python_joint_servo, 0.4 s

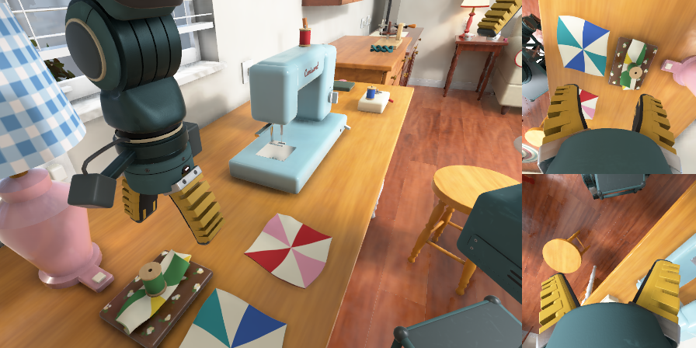R joints -19 14 0 123 -24 52 36, 419 -103 314, 0 0 -100, 0 100 0, 87. L joints 66 14 7 119 -23 32 -82, 259 550 172, 0 0 -100, 65 76 0, 70. Torso joints 116. Camera -21 513 402, 81 -21 -54, -28 -96 -4
right.servo_j([-0.331, 0.246, 0.006, 2.150, -0.424, 0.911, 0.627])
right.gripper.move(0.087)
left.servo_j([1.153, 0.246, 0.124, 2.076, -0.404, 0.554, -1.433])
left.gripper.move(0.070)
torso.move(0.116)

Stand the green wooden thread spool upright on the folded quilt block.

finish()
